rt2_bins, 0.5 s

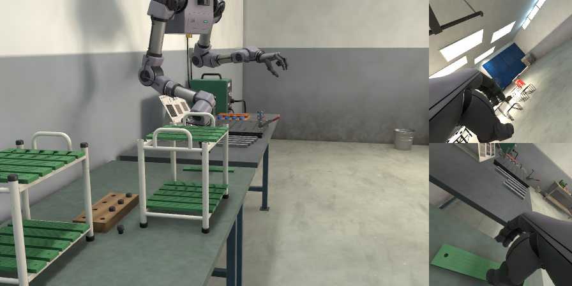R 198 -171 89, -2 -2 -100, -15 99 -1, 51, tips 15 14 124, 23 79 125, 5 79 125, -11 40 66, -27 38 60. L 394 281 431, 62 -11 -77, -74 24 -63, 43, tips 15 -18 124, 23 -76 126, 5 -75 126, -11 -40 66, -27 -38 60. Base. Camera 1132 -1906 556, -44 87 -21, 89 45 0

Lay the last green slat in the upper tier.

0 94 110 98 131 126 163 121 128 128 128 128 128 128 128 128 128 128 128 128 128 128 128 128 128 128 128 128 128 142 128 128 128 128 128 128 128 128 128 128 128 128 128 128 128 128 128 128
